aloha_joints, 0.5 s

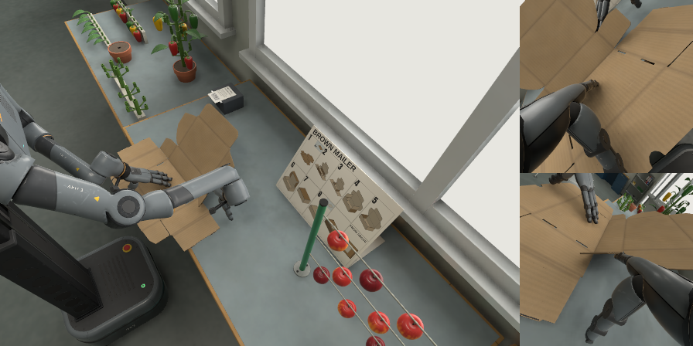R joints 38 31 -38 47 86 -66 -89, 575 -250 824, 0 -6 -100, 6 100 -5, 96, tips 17 -13 122, 33 144 96, 6 158 96, -22 144 97. L joints -2 16 -64 93 -22 -64 67, 344 -16 803, -14 2 -99, -99 9 14, 96, tips 15 30 114, 33 -142 98, 6 -156 98, -22 -144 98. Torso joints 827. Base. Camera 325 -861 1895, 34 50 -80, 84 -54 2
[-0.039, 0.286, -1.117, 1.626, -0.379, -1.117, 1.167, 1.00, 0.015, 0.030, 0.114, 0.033, -0.142, 0.098, 0.006, -0.156, 0.098, -0.022, -0.144, 0.098, 0.657, 0.536, -0.664, 0.814, 1.508, -1.143, -1.553, 1.00, 0.017, -0.013, 0.122, 0.033, 0.144, 0.096, 0.006, 0.158, 0.096, -0.022, 0.144, 0.097, 0.827, 0.000, 0.000, 0.000]

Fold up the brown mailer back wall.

[-0.009, 0.270, -1.098, 1.602, -0.246, -1.148, 1.088, 1.00, 0.015, 0.030, 0.114, 0.033, -0.142, 0.096, 0.006, -0.160, 0.092, -0.022, -0.145, 0.096, 0.546, 0.657, -0.666, 1.182, 1.480, -1.208, -1.422, 1.00, 0.017, -0.013, 0.122, 0.034, 0.144, 0.095, 0.006, 0.161, 0.091, -0.022, 0.144, 0.097, 0.826, 0.000, 0.000, 0.001]
